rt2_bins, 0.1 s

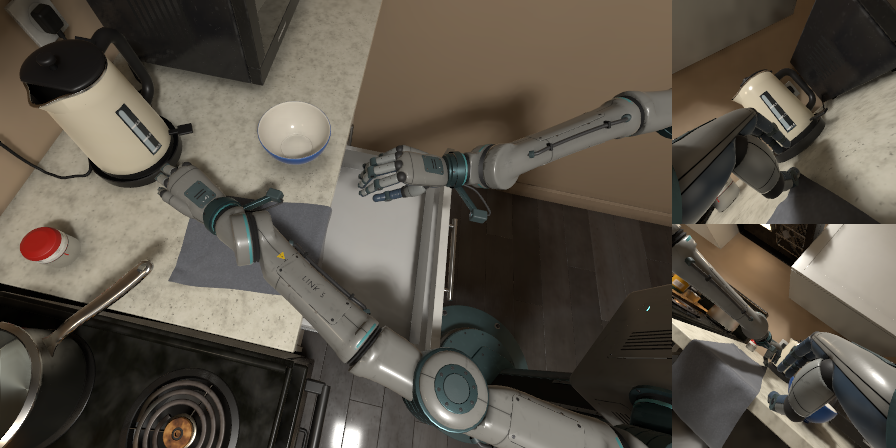R 611 186 978, 45 59 -67, 40 54 74, 31, tips 15 24 122, 21 70 123, 4 70 123, -13 70 119, -28 72 108. L 862 433 951, 64 11 -76, -75 -15 -64, 31, tips 15 -25 122, 21 -70 123, 4 -70 123, -13 -71 119, -28 -72 108. Camera 461 439 1480, 27 -29 -92, -66 -75 5

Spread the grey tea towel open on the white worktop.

0 128 128 128 128 128 128 171 128 128 128 128 128 128 128 128 128 128 128 128 128 128 128 118 127 129 127 134 130 171 128 128 128 128 128 128 128 128 128 128 128 128 128 128 128
